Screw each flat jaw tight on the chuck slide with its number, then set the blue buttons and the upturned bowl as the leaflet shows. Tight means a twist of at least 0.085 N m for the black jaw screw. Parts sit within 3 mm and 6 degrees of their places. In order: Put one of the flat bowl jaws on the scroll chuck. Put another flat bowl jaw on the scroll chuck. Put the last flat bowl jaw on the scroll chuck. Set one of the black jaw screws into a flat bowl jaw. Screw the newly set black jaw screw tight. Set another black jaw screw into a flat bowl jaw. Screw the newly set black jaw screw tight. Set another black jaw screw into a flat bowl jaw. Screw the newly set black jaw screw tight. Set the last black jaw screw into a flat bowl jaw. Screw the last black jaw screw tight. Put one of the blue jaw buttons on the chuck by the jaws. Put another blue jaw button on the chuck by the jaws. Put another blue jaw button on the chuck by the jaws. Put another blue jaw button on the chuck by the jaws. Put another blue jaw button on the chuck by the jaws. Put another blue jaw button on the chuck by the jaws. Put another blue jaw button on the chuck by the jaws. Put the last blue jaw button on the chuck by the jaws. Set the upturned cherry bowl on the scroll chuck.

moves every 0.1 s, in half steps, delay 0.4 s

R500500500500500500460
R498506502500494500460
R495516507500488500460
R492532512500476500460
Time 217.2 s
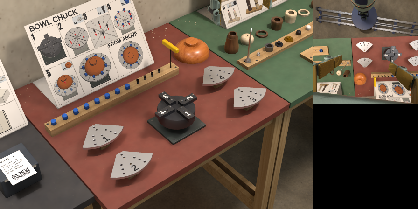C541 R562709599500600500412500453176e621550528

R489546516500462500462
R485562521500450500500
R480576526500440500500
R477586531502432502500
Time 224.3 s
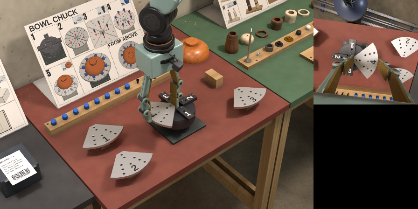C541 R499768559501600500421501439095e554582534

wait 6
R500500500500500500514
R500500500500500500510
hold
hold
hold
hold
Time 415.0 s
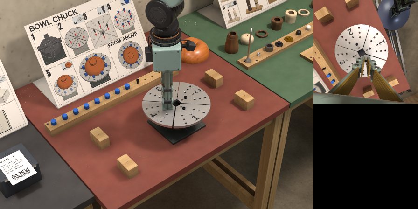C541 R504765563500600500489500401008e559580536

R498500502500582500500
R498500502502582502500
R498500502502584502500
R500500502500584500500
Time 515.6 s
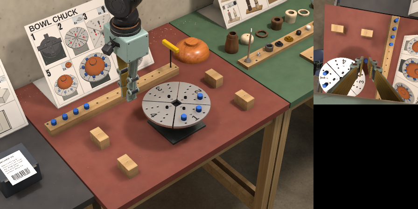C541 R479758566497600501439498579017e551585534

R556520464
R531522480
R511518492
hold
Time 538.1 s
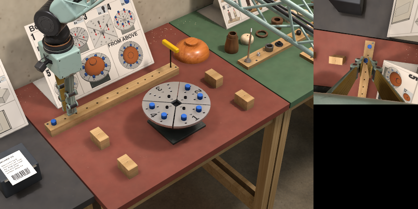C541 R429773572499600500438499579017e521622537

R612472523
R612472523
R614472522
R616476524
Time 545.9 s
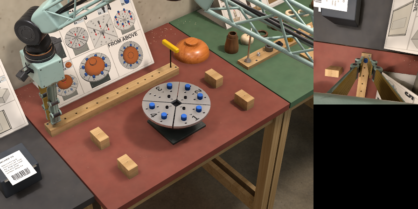C541 R414776564500600500439500579017e512634533

R620464521
R622470523
R622474523
R620476521
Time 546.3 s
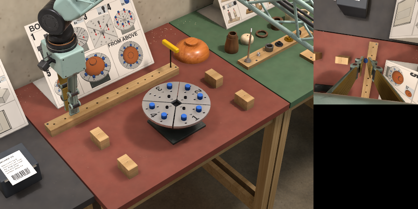C541 R433769568497600500439498579017e525614535

R622474521
R622476523
R620482523
R613492520
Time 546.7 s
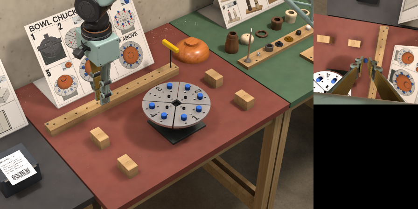C541 R459763572497600500439498579017e539598538

R601500519
R572510514
R542514509
R517510503
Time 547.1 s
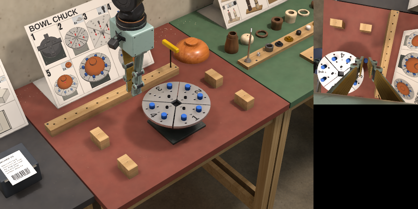C541 R484759577497600500439499579017e554586541

hold
hold
hold
hold
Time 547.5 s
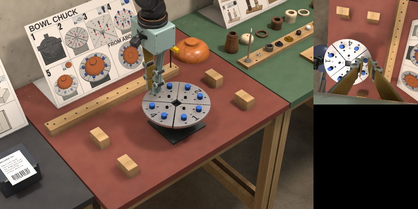C541 R495761579499600499439500579017e558584543

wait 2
R500502500
R500506498
R499508496
R499508496
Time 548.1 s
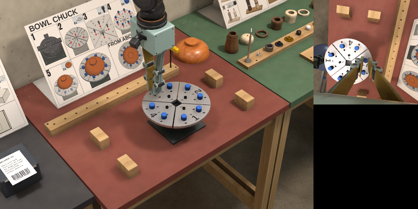C541 R494761579500600500439500579017e557584543

R500508498
R500512500
hold
R500504500
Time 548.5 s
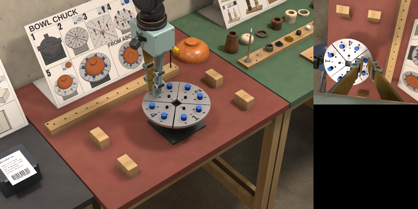C541 R494762579500600500439500579017e556584543

hold
hold
R500502500500500500514
R500502500500500500512
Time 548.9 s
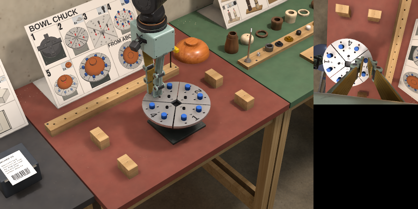C541 R494763579500600500439500579017e556585543

hold
hold
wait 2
R500494500
R500480500
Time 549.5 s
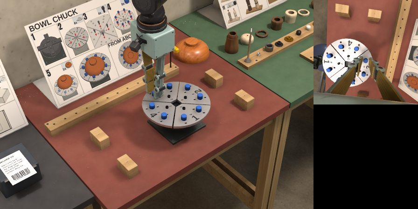C541 R494764579500600500439500579029e556585543

R504470511
R512470530
R520476557500500500540
R529476582500500500540
R538476599500500500540
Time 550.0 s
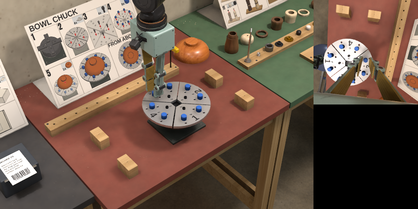C541 R495760579500600500439500579029e558583543

R541480606500500500539
R544484608
R544490612
R544494612
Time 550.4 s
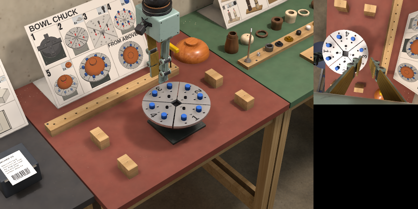C541 R500755595499600499438500579046e564582550

R542496612
R542500612
R542502610
R542508612
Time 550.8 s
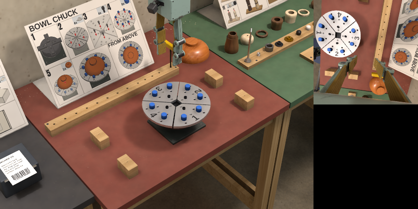C541 R509752618499600498438501579072e571584563

R544514612
R542524610
R539534607
R535550593
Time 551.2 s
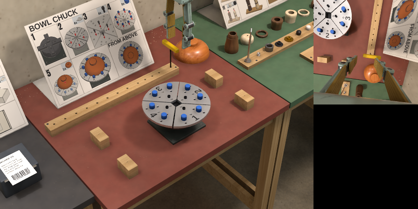C541 R518752642499600498438501579072e576590576

R529564572
R520564545
R508550521
R503530506
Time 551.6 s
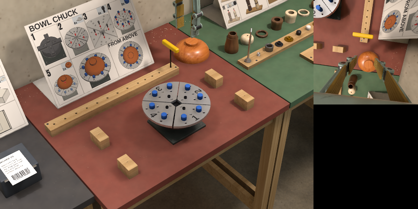C541 R526759664500600498438502579072e579600591

hold
hold
R498500500
hold
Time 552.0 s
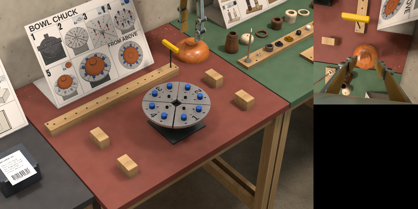C541 R529769670500600498438501579072e579608597

hold
hold
hold
R502514498
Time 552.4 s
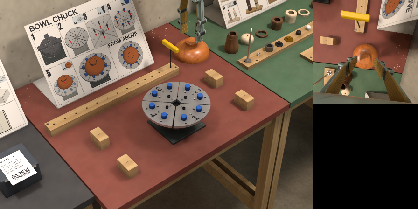C541 R529770670500600500438500579072e578607597

R502526498
R502530498
R502524500
R502512500
hold
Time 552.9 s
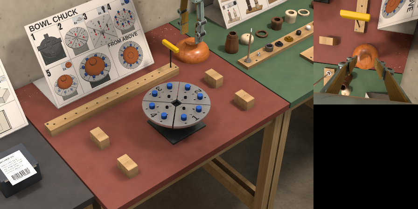C541 R529772670500600500438500579072e578609598

hold
R502498498500500500468
hold
R500500500
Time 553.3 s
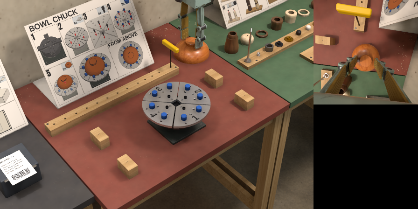C541 R529776670500600500438500579072e577610599

hold
hold
hold
R500500500
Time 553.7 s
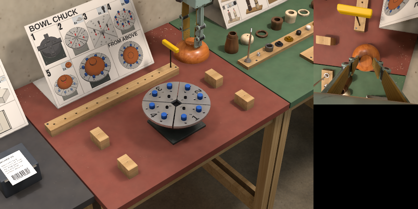C541 R529775669500600500438500579049e577610599

R504486497
R508470490
R518456466
R530450442
R538450418
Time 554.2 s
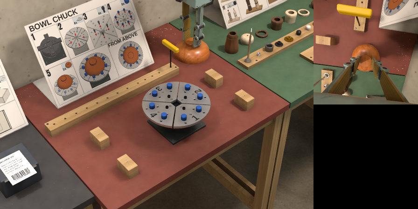C541 R529775669500600500438500579048e578610598

R542450405
R539454398495500497500
R532456397
R522458395
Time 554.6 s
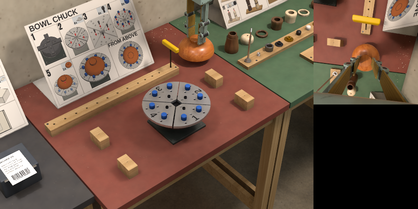C541 R535765659498600502438498579048e583597589

R513460392
R503460392
R497462391
R485462391
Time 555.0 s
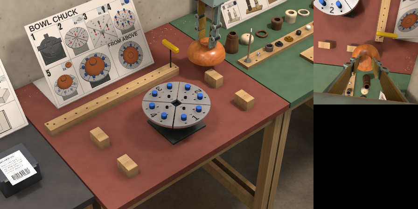C541 R542756637499600502439498579048e588582574

R474464391
R462468391
R454474392
R445476398
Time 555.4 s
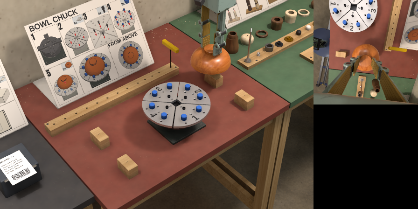C541 R542748614499600502439498579048e590571558

R436482406
R425488408
R419498411
R423512422
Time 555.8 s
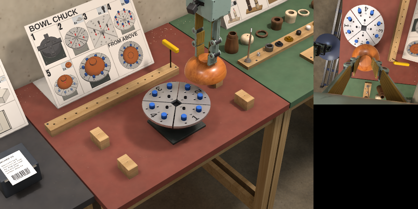C541 R534742592500600502439499579048e588565543

R434524439
R455528461
R476528482
R489518496
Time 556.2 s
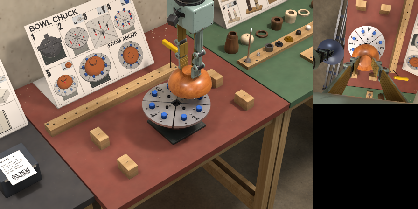C541 R519742574501600501439500579048e580566533

hold
hold
hold
hold
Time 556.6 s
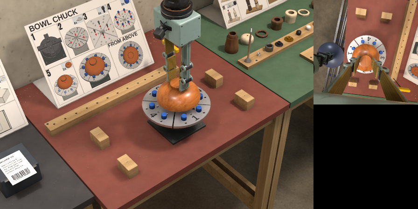C541 R513747568500600500438500579048e574569533

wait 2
R498500500
R496504501
R494508501
R496510501
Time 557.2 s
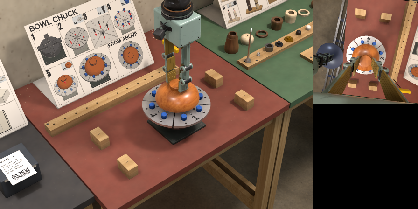C541 R512747568500600500438500579048e574569533

R498510500
R500510500
R500510500
R500510498
R500510498
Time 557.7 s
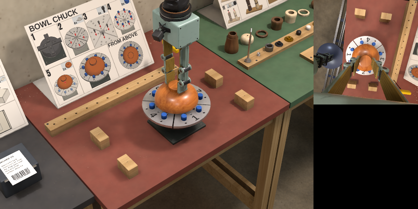C541 R512749569500600499438501579048e572570534

R500510500
hold
R500504500
R500504500
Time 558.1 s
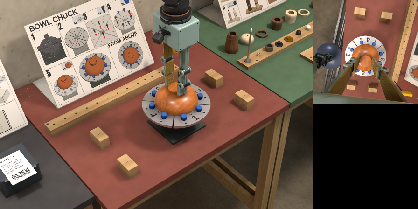C541 R511751568500600499438500579048e571571535

hold
hold
hold
R500500500
hold
hold
hold
R500500500500500500527
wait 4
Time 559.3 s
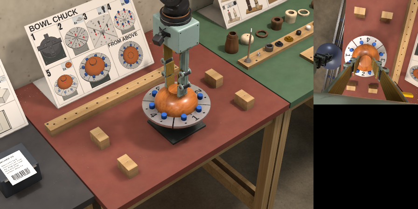C541 R511752568500600500438500579048e571571535

hold
R500494500
R500482500
R502464500500500500540
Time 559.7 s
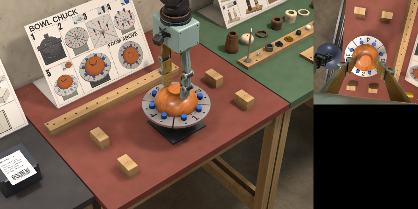C541 R511752568500600500438500579075e571571535

R502448500500500500540
R502436500500500500540
R500434500500500498540
R498440500500500498540
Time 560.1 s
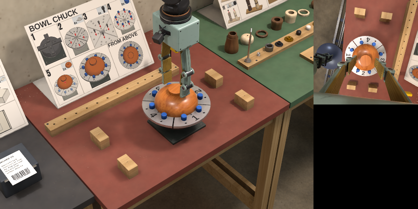C541 R512748568500600500438500579075e573569534

R498454500500500498540
R500472500500500500540
R498488500498500500529
hold
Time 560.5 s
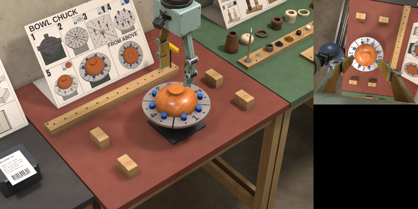C541 R512735568500600500438500579117e581564529

hold
R500500500
hold
hold
